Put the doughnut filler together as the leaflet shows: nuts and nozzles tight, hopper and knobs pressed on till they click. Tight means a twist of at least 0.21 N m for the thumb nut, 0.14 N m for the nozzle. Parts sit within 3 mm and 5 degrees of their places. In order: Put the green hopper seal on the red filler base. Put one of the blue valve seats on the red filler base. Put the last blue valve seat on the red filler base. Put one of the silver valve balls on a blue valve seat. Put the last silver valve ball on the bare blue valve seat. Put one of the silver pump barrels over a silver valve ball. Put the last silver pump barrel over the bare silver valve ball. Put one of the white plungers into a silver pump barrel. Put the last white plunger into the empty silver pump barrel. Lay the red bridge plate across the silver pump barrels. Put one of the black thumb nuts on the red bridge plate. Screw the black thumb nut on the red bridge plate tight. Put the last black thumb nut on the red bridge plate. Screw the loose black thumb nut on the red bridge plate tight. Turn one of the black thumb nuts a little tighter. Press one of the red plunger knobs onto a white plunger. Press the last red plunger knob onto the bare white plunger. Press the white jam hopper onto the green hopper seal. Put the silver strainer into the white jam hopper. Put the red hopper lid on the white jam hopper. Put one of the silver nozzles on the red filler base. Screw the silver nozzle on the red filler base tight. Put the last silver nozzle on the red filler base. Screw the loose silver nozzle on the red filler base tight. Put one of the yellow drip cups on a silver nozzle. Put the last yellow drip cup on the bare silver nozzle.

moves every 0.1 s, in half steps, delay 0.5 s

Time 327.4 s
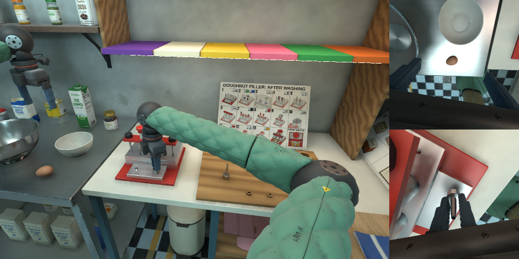C530 R464629398500600500558500419017e565579323 L360576421499600500595500467110e261557351

R501496497500384500500
R501498497500384500483e493496507
R501496497501412502500
R501496497501458502500
R502496499500488500500
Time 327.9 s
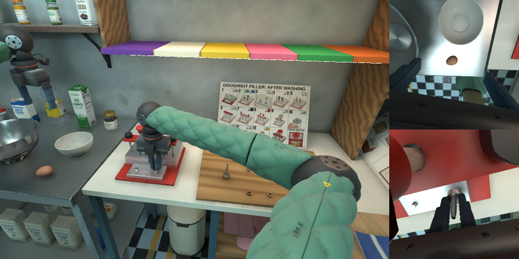C530 R464628398500600500600500504017e565576323 L360576421499600500595500467110e261556351

hold
R502496499500530500500
R502496499500574500500
R502496499500606500500e492512505
R502496499500616500500
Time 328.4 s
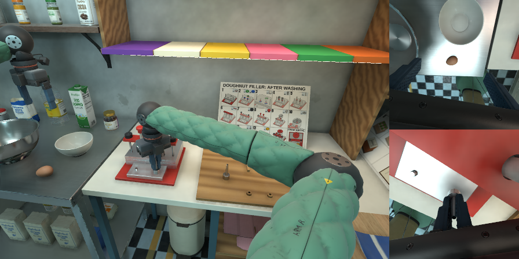C530 R463629398500600500580500560009e566575323 L360576421499600500595500467110e261557351

R503496498502620499500
R503496498502618499500e492514505
R503496498500618500500
R502496499500618500500e492514505
R502496499500588500500
